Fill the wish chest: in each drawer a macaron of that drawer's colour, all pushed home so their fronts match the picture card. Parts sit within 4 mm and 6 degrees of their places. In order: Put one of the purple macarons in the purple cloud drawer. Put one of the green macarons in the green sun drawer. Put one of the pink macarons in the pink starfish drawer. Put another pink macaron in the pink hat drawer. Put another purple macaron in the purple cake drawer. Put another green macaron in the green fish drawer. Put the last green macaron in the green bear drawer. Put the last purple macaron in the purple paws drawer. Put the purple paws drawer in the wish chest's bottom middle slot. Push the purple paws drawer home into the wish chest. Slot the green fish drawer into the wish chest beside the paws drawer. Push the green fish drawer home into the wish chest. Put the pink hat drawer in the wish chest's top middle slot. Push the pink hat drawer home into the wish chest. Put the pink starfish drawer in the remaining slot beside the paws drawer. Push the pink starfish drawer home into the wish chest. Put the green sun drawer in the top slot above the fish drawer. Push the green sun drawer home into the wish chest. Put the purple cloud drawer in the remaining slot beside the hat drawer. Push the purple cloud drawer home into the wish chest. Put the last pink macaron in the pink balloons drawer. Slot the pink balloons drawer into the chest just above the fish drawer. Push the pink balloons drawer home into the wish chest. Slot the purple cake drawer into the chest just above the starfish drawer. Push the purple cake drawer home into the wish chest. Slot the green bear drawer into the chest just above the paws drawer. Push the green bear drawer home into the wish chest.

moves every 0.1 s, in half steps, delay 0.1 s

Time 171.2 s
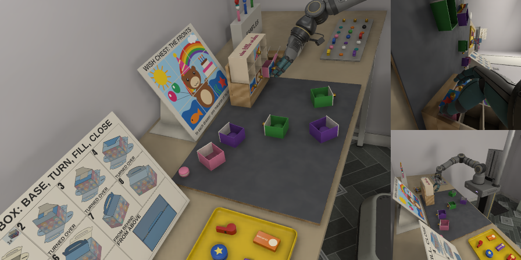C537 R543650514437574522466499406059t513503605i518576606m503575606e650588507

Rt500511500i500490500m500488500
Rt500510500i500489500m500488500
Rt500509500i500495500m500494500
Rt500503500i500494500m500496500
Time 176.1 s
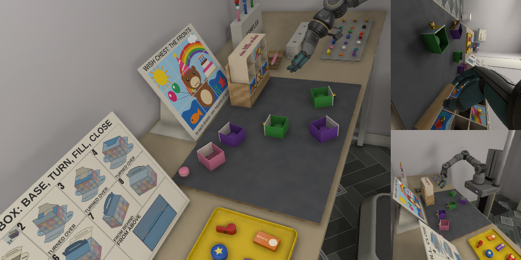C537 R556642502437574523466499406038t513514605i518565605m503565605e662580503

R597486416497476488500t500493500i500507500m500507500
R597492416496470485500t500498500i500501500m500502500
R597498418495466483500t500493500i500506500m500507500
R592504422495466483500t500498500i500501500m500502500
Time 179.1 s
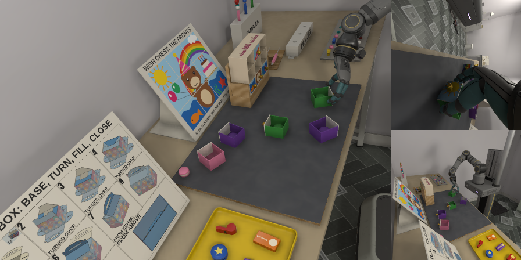C537 R575660478445584502496500400058t513503605i518573605m503574605e667580502

Rt500503500i500495500m500495500
Rt500503500i500495500m500495500
Rt500503500i500495500m500495500
Rt500499500i500501500m500495500
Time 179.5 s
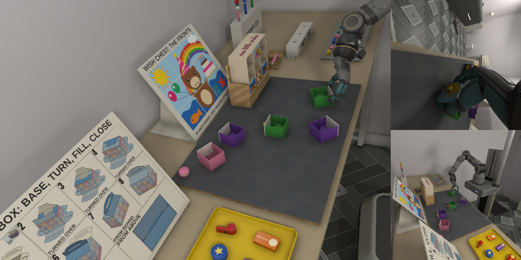C537 R575660478445584502496500400050t513505605i518567605m503568606e667580502

Rt500502500i500499500m500499500
Rt500507500i500496500m500499499
Rt500512500i500493500m500499499
Ri500494499m500498499
Ri500493499m500496499
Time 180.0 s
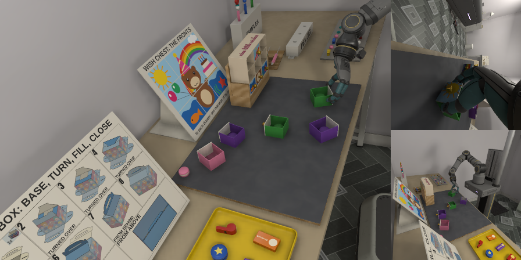C537 R575660478445584502496500400048t513506605i518567606m503568605e667580502

hold
hold
R499486502
R499472502
R497448503
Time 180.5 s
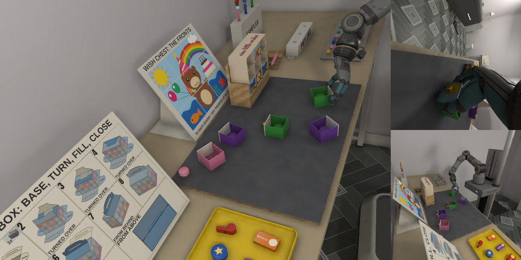C537 R575660478445584502496500400048t513506605i518567605m503567605e667580502

R493430504500504500500
R470420504500512500500e498456478
R444416508500522500500e478452481
R415420509498530501500e454450486
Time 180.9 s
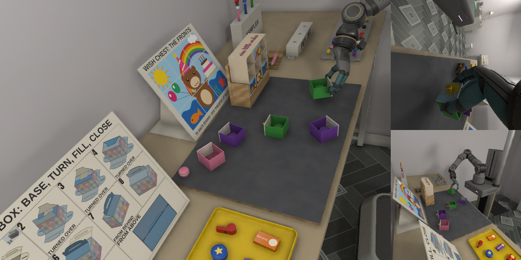C537 R574650478446584503494500400048t513506605i518567605m503567605e669576499

R395424511499538502500e440452486
R387428511499542502500
R384432510501544502500
R388434509501542502500
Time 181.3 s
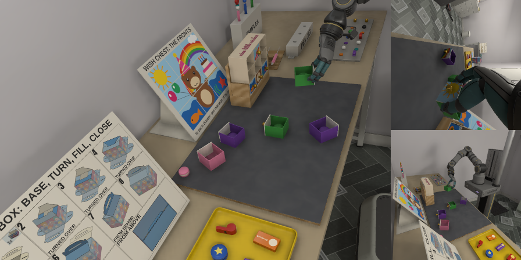C537 R558637480447584514474499404048t513506605i518566605m503567605e658566496

R396440508501540502500
R413450510501532502500
R430460509501524502500
R445474511501516502500t502510499i499494499m500497500
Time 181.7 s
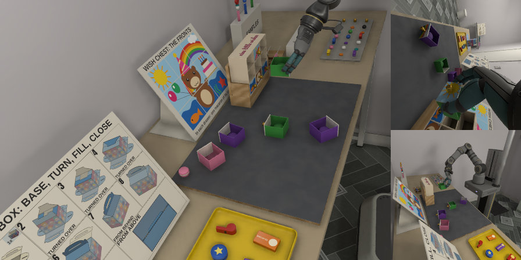C537 R545629482451584524456500410048t513506605i518566605m503567605e649561492

R456484513
R463494515
R467498516
R469500517500502500500
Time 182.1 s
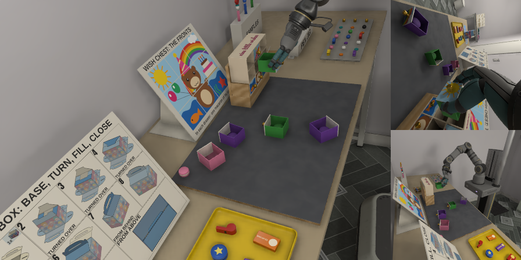C537 R536626484452583527450500413048t514507604i517567605m503567605e642560491

R471500516t499509500
R479500512
hold
hold
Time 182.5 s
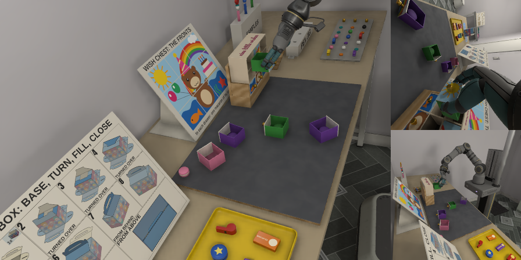C537 R532626486452584527450500414048t513506605i517567605m503567605e639561491

hold
R500498500
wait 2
R498498501501500502500
R496498501503498503500
hold
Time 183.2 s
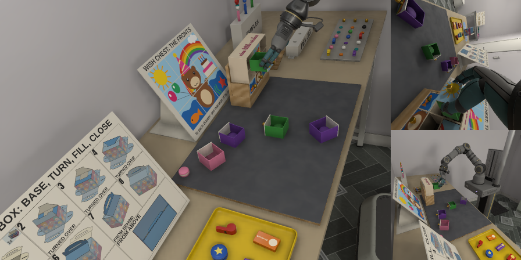C537 R532626486452583527450500414048t513506605i517567605m503567605e639561491

R496500501504498505500
R497500503503498503500
R497500503503498503500
hold
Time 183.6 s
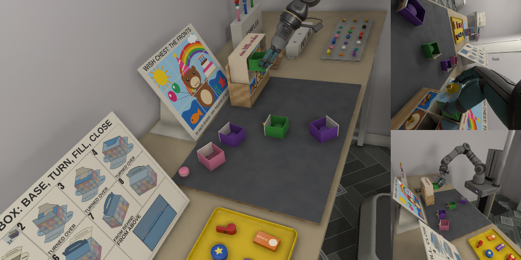C537 R531626486450582528451500413048t513506605i517567605m503567605e639561492

hold
R500500500501500502500
hold
hold
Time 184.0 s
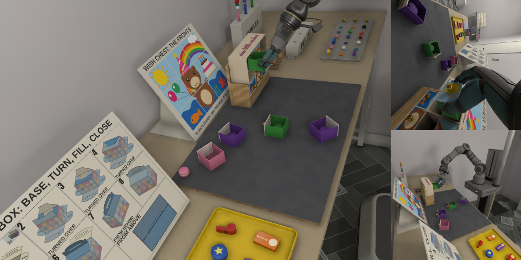C537 R531626487449581529451500413048t513506605i517567605m503567605e639562492

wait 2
R499498502
hold
R497498505501500502500
hold
R495500505t499510500i500494500
